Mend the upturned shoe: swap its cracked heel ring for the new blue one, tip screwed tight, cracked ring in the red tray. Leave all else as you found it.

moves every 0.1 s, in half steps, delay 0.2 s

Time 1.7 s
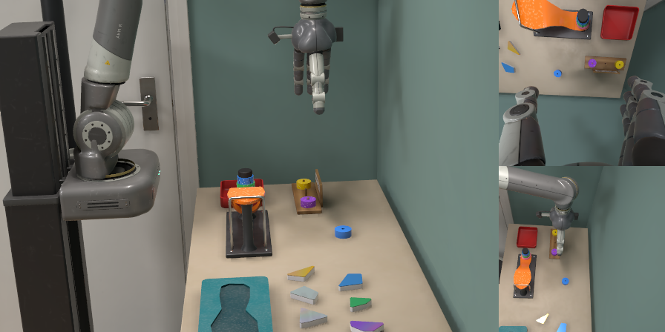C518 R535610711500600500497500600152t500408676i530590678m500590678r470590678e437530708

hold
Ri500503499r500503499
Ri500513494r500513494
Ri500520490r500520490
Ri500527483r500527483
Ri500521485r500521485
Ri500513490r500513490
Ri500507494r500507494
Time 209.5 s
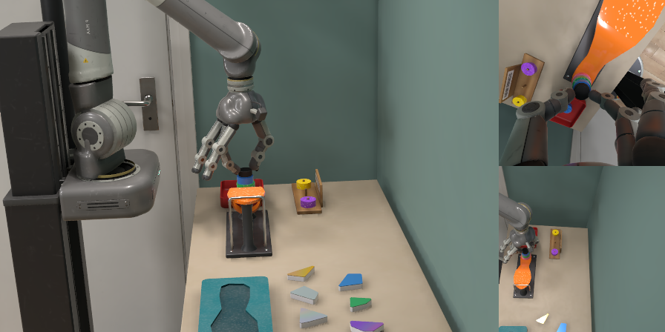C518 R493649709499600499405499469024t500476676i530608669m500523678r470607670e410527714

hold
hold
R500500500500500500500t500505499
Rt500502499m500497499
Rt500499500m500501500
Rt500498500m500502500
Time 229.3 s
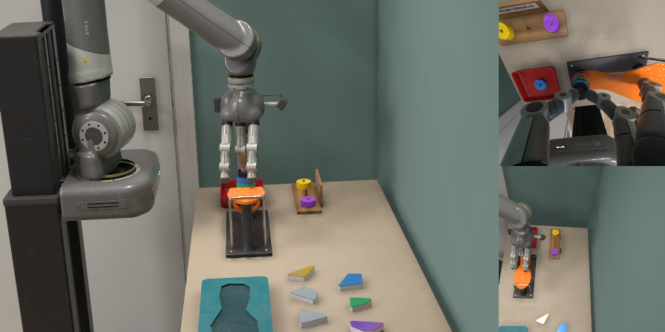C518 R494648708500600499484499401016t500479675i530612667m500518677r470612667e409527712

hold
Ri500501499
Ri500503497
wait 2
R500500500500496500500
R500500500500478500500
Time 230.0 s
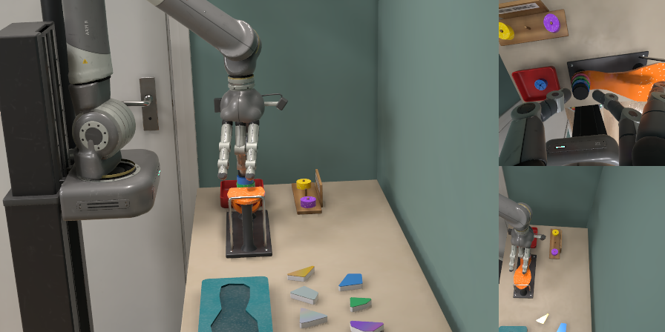C518 R494648708500600499484499401038t500468676i530622659m500530678r470624657e409527712

R500500500500460500500
R500500502500456500500
R500500502500474500500
R500500502500492500500
hold
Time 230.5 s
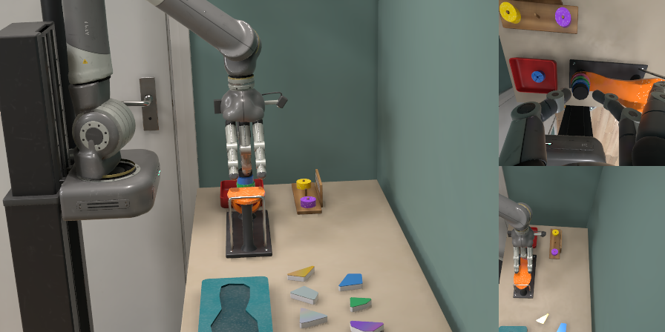C518 R494648708501600499511499401038t500468676i530622659m500530678r470624657e409527711

hold
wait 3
Rt500504500i500502498m500495500
hold
Rt500504500m500495500
Rt500504500m500495500
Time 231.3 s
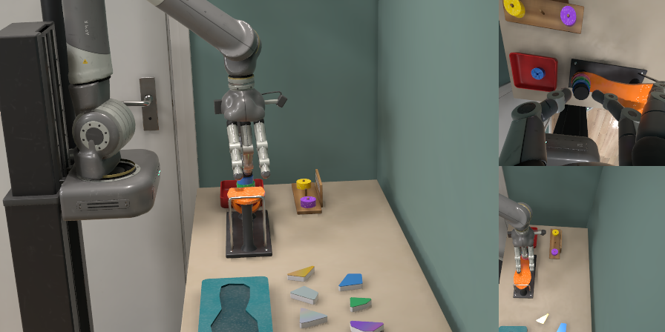C518 R494648708501600499512499401032t500471675i530622660m500526678r470624657e409527711

Rt500504500m500495500
R502500500t500504500m500495500
Rt500504500m500495500
Rt500504500m500495500
Rt500504501m500495500
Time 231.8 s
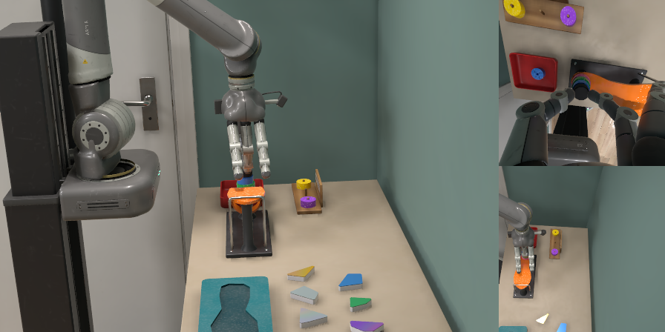C518 R495648708501600499512499401020t500476675i530621660m500519678r470624657e409527711

Rt500504501m500495500
Rt500504500m500494499
Rt500506500m500493500
Rt500506500m500496499
R498500500t500506500m500498499
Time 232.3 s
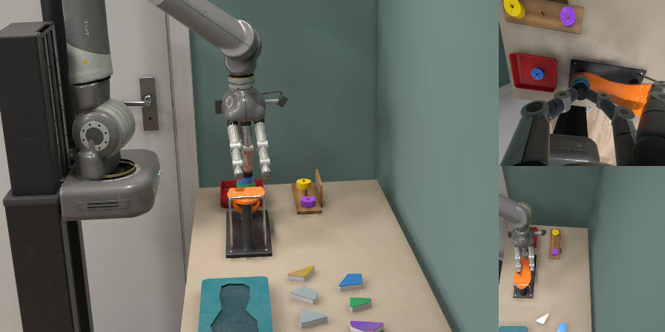C518 R495647708501600499512499401011t500482676i530621660m500516679r470624657e409527711

Rt500503500
Rt500507497i500502498m500486495r500499501
R500502498t500512494i500498501m500476490r500495504
Rt500517491i500494505m500469485r500492507
R500500500i500493505r500493506
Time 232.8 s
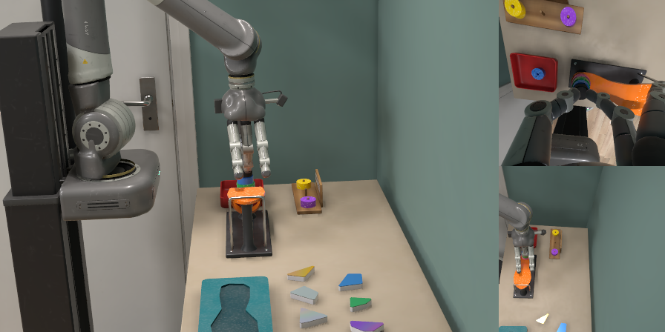C518 R495647708501600500512499401009t500484677i530619662m500516679r470623659e409527711

Ri500495504r500492506
Ri500496503r500491506
Ri500499501r500493505
Rr500492505
Ri500499500r500492505
